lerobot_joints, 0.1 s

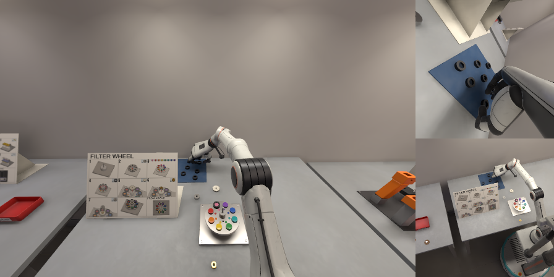R joints -4 45 60 23 72 -133, 810 187 27, 36 1 -93, -5 100 -1, 21, tips 24 37 155, 24 97 157, 9 62 106, -14 57 94, -30 55 85. Torso joints 384. Base. Camera 34 155 629, 88 -2 -47, -3 -100 0
{"j1.pos": -4.3, "j2.pos": 44.8, "j3.pos": 60.1, "j4.pos": 22.5, "j5.pos": 71.8, "j6.pos": -132.5, "grip.pos": 16, "thumb_x.pos": 23.7, "thumb_y.pos": 36.7, "thumb_z.pos": 155.1, "index_x.pos": 23.8, "index_y.pos": 96.6, "index_z.pos": 156.7, "middle_x.pos": 9.1, "middle_y.pos": 61.9, "middle_z.pos": 105.6, "ring_x.pos": -13.7, "ring_y.pos": 56.6, "ring_z.pos": 93.9, "little_x.pos": -30.4, "little_y.pos": 55.3, "little_z.pos": 84.6, "t1.pos": 383.9, "forward.pos": 0.0, "left.pos": 0.0, "turn_left.pos": 0.0}

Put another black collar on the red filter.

{"j1.pos": -4.2, "j2.pos": 49.8, "j3.pos": 52.5, "j4.pos": 22.3, "j5.pos": 73.8, "j6.pos": -134.9, "grip.pos": 15, "thumb_x.pos": 23.7, "thumb_y.pos": 37.2, "thumb_z.pos": 155.0, "index_x.pos": 23.6, "index_y.pos": 96.1, "index_z.pos": 156.3, "middle_x.pos": 9.0, "middle_y.pos": 61.9, "middle_z.pos": 105.3, "ring_x.pos": -13.8, "ring_y.pos": 56.9, "ring_z.pos": 93.0, "little_x.pos": -30.2, "little_y.pos": 55.2, "little_z.pos": 84.8, "t1.pos": 384.0, "forward.pos": 0.0, "left.pos": -0.2, "turn_left.pos": 0.0}
